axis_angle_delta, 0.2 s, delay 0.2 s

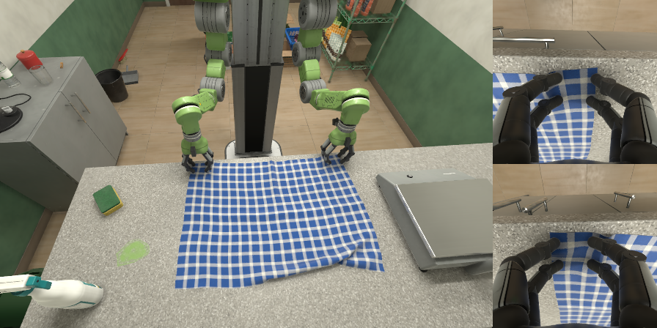R 512 -289 18, 15 0 -99, 0 100 0, 36, tips 18 -27 146, 18 25 146, -18 25 147, -18 -25 146. L 513 251 18, 15 0 -99, 0 100 0, 37, tips 18 28 146, 18 -25 146, -18 -25 146, -18 25 146. Camera 1028 -150 741, -58 5 -81, 8 100 0

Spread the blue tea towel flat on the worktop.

right position: 0.0 -0.2 -0.1; rotation: 0.34 -0.93 -0.12 0.1; gripper: 4.2; thumb: 0.1 -0.2 -0.1; index: 0.0 -0.4 -0.1; middle: 0.0 -0.5 -0.2; ring: 0.0 0.5 -0.2
left position: -0.1 0.1 -0.1; rotation: 0.65 -0.76 -0.01 0.1; gripper: 4.8; thumb: 0.0 0.1 0.1; index: 0.0 -0.9 0.1; middle: 0.0 -0.4 0.0; ring: 0.0 0.4 0.0
